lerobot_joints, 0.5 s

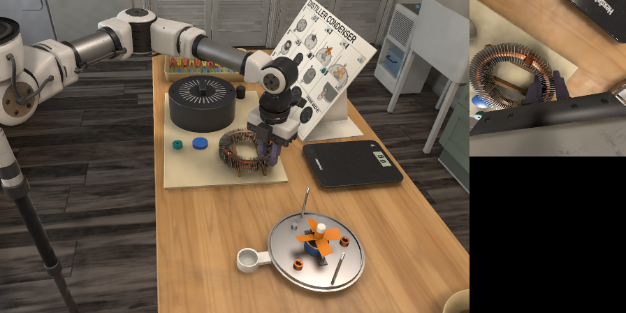R joints -59 89 93 98 91 87 95, 758 92 42, 0 0 -100, 72 -70 0, 24. Torso joints 688. Base. Camera 560 -615 632, 12 77 -63, 99 -12 5
{"j1.pos": -59.0, "j2.pos": 89.3, "j3.pos": 92.8, "j4.pos": 97.9, "j5.pos": 91.3, "j6.pos": 87.3, "j7.pos": 95.2, "grip.pos": 21, "t1.pos": 687.8, "forward.pos": 0.0, "left.pos": 0.0, "turn_left.pos": 0.0}

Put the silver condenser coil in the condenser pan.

{"j1.pos": -56.1, "j2.pos": 94.3, "j3.pos": 87.7, "j4.pos": 96.7, "j5.pos": 85.7, "j6.pos": 91.7, "j7.pos": 93.4, "grip.pos": 0, "t1.pos": 687.9, "forward.pos": 0.0, "left.pos": 0.0, "turn_left.pos": 0.0}
